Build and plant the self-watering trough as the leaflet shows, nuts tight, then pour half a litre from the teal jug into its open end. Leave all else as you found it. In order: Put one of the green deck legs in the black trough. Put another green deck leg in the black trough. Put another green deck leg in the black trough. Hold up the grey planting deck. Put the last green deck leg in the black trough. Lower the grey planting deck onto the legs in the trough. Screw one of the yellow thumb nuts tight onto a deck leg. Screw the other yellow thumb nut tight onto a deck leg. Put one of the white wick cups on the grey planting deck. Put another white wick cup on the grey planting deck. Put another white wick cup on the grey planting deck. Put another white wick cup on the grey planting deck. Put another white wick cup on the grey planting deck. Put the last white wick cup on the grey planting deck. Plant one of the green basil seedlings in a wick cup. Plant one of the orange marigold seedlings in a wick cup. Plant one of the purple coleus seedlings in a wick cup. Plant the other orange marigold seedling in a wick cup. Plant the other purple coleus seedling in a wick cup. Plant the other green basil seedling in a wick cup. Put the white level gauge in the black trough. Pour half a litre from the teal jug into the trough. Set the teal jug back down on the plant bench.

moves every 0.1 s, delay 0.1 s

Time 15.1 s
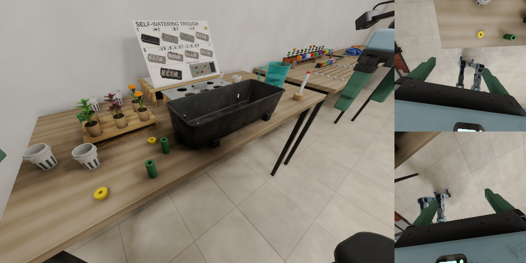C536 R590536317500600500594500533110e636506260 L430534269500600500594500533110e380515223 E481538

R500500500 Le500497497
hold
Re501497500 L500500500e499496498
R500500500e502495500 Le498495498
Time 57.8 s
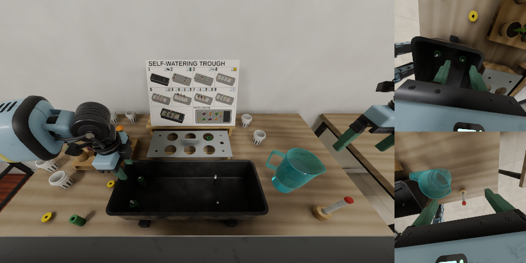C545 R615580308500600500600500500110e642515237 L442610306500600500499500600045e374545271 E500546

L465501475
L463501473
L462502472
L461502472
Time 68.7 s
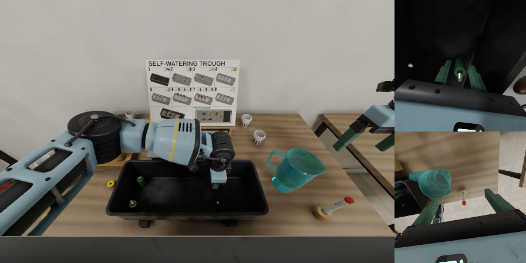C545 R615580308500600500600500500110e642515237 L520636311500600500499500600042e446561302 E500546

L500465500
L499460500
L499456502
L495459508
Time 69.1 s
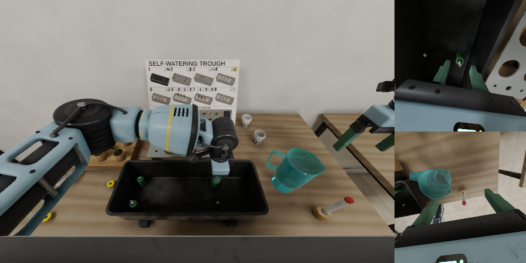C545 R615580308500600500600500500110e642515237 L520622311500600500499500600046e444553303 E500546

L490466516
L483481526
L479494535
L476500539
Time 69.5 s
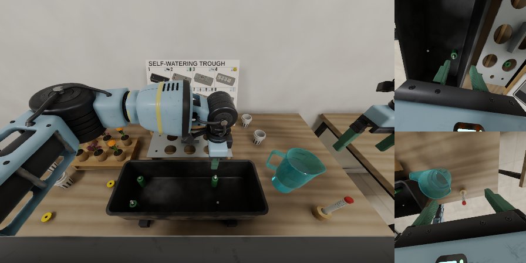C545 R615580308500600500600500500110e642515237 L516608317500600500499500600046e440546304 E500546

L476501539
L476500537
L477500535
L479500533
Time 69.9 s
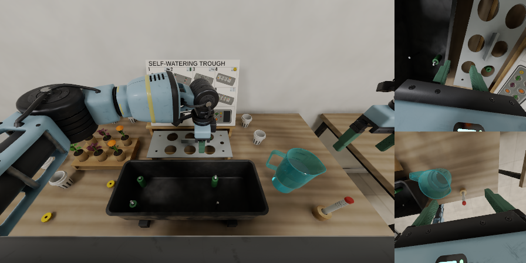C545 R615580308500600500600500500110e642515237 L506608334500600500499500600046e435546303 E500546

L482500529501501500500
L485501525
L487502521500500500503
L490505514
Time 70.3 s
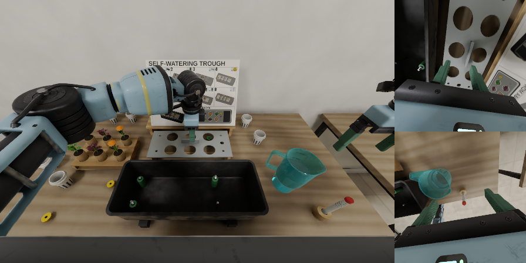C545 R615580308500600500600500500110e642515237 L497608346500600500500500600046e434547303 E500546

L494507508501500500495
hold
L500502501
hold
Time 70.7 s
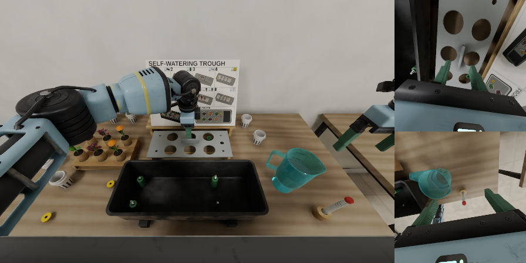C545 R615580308500600500600500500110e642515237 L494610351500600500500500600044e434548303 E500546

hold
hold
hold
L500507500499500500496
L500516500499500500492
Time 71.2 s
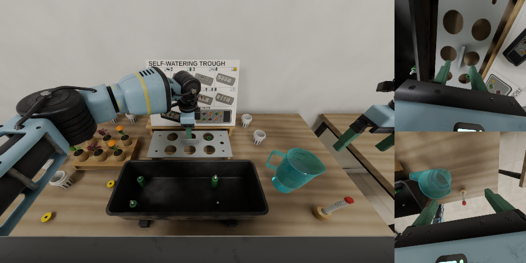C545 R615580308500600500600500500110e642515237 L495610351500600501500499600042e434548303 E500546

L500522500
L500523500500499500496
L500522501
L500520501
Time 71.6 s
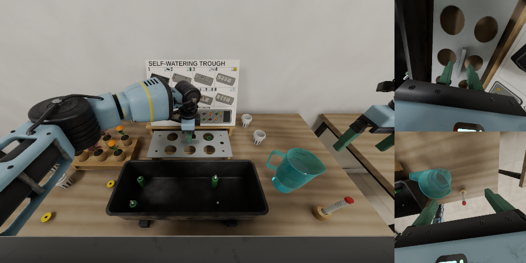C545 R615580308500600500600500500110e642515237 L495618351500600500500500600032e435553303 E500546

L500516501
L500512501
L500507500
L500502500500500501503
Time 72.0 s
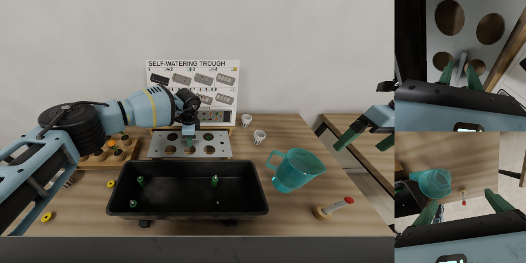C545 R615580308500600500600500500110e642515237 L495626351500600500499500600032e436557303 E500546

hold
L500500500500500500465
hold
L500500500
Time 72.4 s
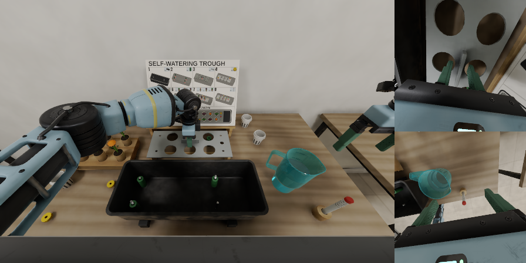C545 R615580308500600500600500500110e642515237 L494626351499600499499501600035e437557303 E500546

hold
hold
hold
hold
hold
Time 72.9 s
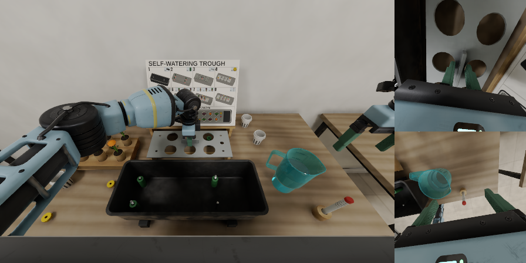C545 R615580308500600500600500500110e642515237 L495626351500600499499501600017e437557303 E500546

hold
hold
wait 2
L500491500
L500480500
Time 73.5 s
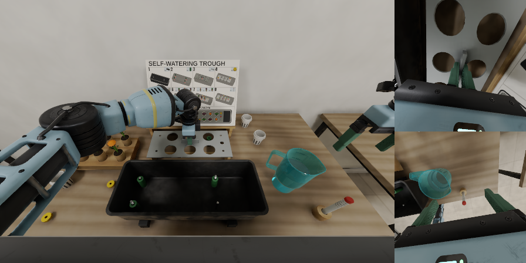C545 R615580308500600500600500500110e642515237 L495626351499600500499500600007e437557303 E500546

L501470501
L500467499
L494467494
L487471487e477480498
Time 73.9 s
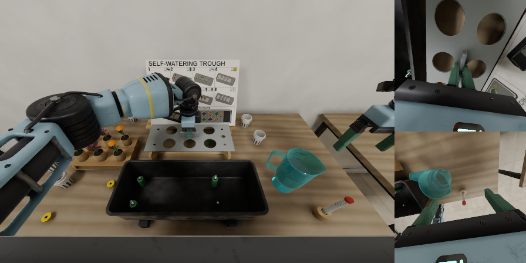C545 R615580308500600500600500500110e642515237 L494613351500600500499500600007e435551303 E500546

L480482479
L475491474
L473499472
L474500473
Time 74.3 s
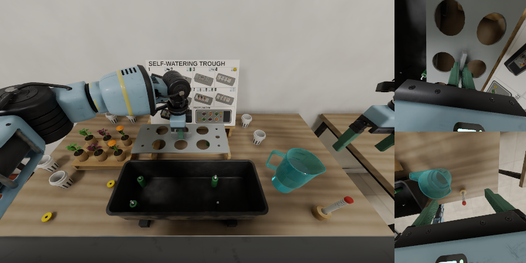C545 R615581308500600500600500500110e642515237 L485607342500600500499500600007e423545302 E500546

L474501473
L473500472
L472500472
L472500472
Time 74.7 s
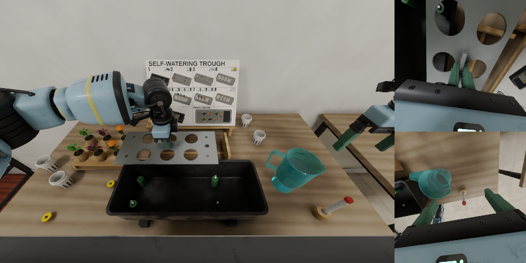C545 R615581308500600500600500500110e642515237 L474607330500600500499500600007e407545297 E500546

L472500472
L473500472
L474500473
L474500473e473497479
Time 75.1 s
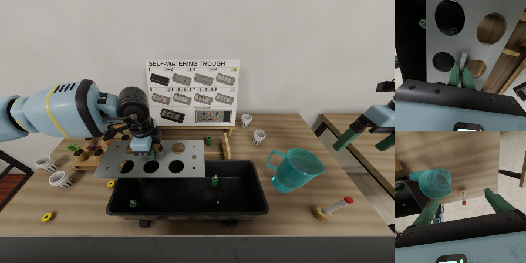C545 R615581308500600500600500500110e642515237 L462607318500600500499500600007e393545289 E500546

L475500474
L476500476
L480500479
L483499483
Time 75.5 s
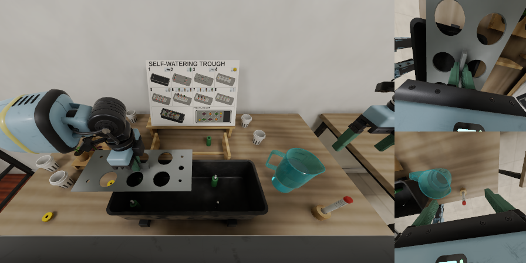C545 R615581309500600500600500500110e642515237 L453608309500600500499500600007e382545280 E500546

L487498486
L490498489
L494499494
hold
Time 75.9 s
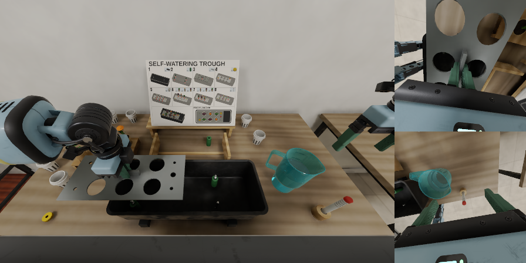C545 R615581309500600500600500500110e642515237 L447607302500600500499500600007e376545274 E500546

hold
hold
R497492503500500500473
R493484506500500500460
R490478509500500500460
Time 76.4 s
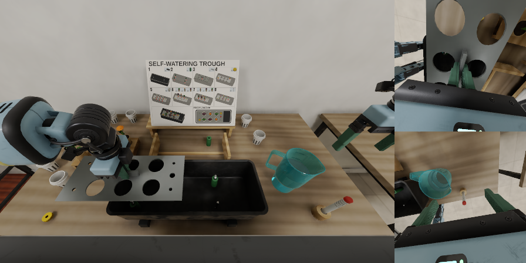C545 R615581309500600500600500500110e642514237 L446608302499600499499501600007e376545273 E500546

R489478509500500500460
R492486506500500500464
hold
hold
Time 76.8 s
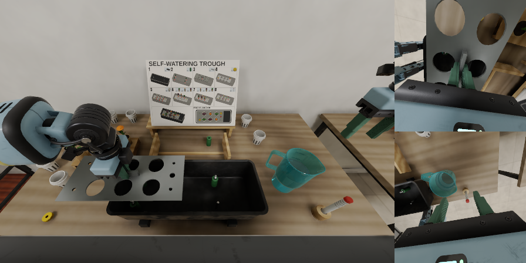C545 R611571312500600500600500500053e638508241 L447608302500600499499501600007e376545273 E500546

hold
L500499500
hold
hold
R502499500
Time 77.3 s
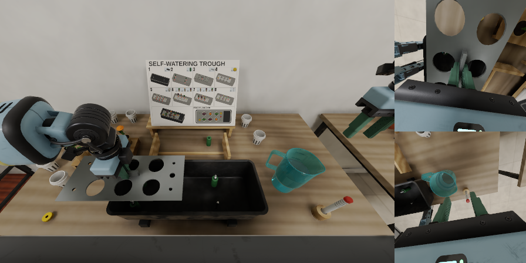C545 R610572312500600500600500500046e638508241 L446608302500600499499501600007e376545273 E500546

R504499499501501501500
R505498498502503502500
R506498498502504502500
R507498497502504502500
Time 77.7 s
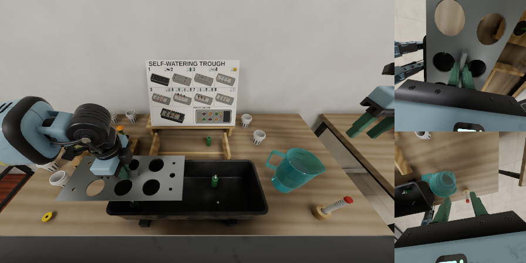C545 R612571312498600502600502498046e639509239 L446608302500600499499501600007e376545273 E500546

R508498497502504503500
R509498497502505504500e506509488
R509498497503505505500
R508499496503505505500e508514486
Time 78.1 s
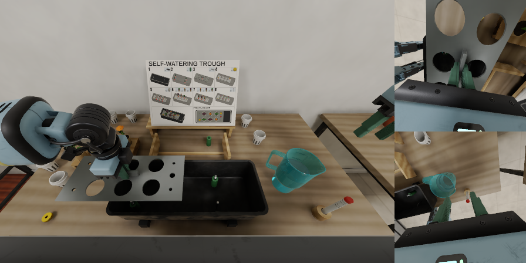C545 R616570310493600505599507491046e642513234 L446607301500600499499501600007e376545273 E500546

R508499497503506506500
R507501498504506507500e508518487
R505503499504505507500
R503502499504505508500
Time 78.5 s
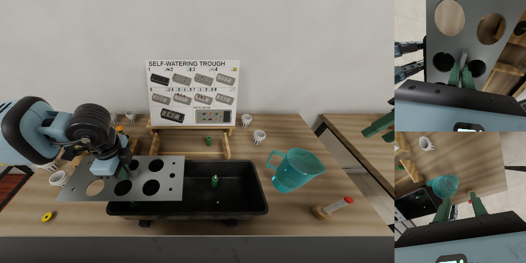C545 R619570309484598512597518484046e645520229 L446607301500600499499501600007e376545273 E500546

R501503500503504509500
R498504503503503509500
R494504505504503509500
R490503507504502510500e504527501
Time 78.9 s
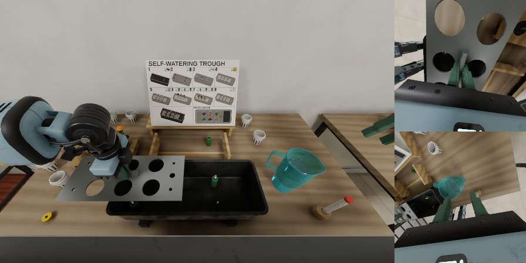C545 R619571310473594518593531479046e648532226 L446607301500600499499501600007e375545273 E500546

R486502508504501510500e502528506
R483503510503500509500e501528510 Le500498501
R480504513503498509500e499529515 L500501500500500500500
R477504514501497509500e498528520 Le499504501
